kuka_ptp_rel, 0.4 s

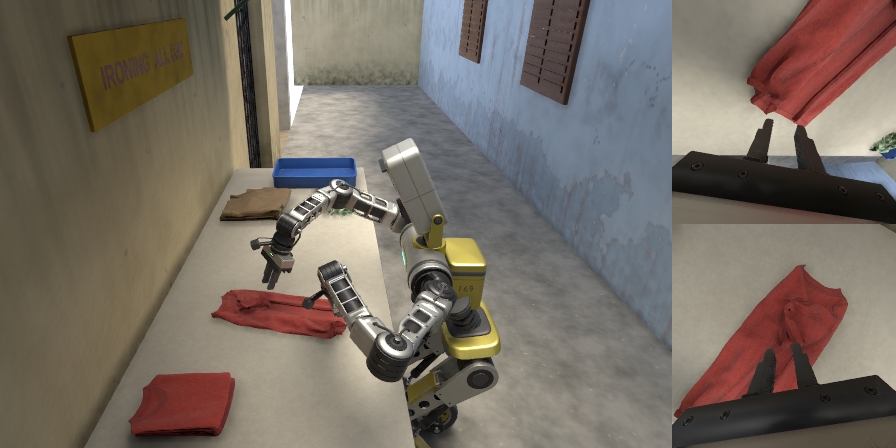R joints 114 5 -101 72 -82 78 28, 536 38 113, 35 6 -94, 60 -78 17, 24. L joints 106 63 -89 128 -59 73 85, 316 127 87, -6 -48 -88, 36 -83 43, 31. Torso joints 232. Base. Camera 286 1227 923, 3 -89 -45, -100 -3 -1

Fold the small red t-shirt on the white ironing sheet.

R: PTP_REL {A1 1.73, A2 8.25, A3 1.92, A4 13.51, A5 2.56, A6 1.30, A7 -0.85}
R: GRIP(29.9)
L: PTP_REL {A1 1.78, A2 -1.64, A3 -0.34, A4 -0.69, A5 -0.19, A6 2.85, A7 9.92}
L: GRIP(35.7)
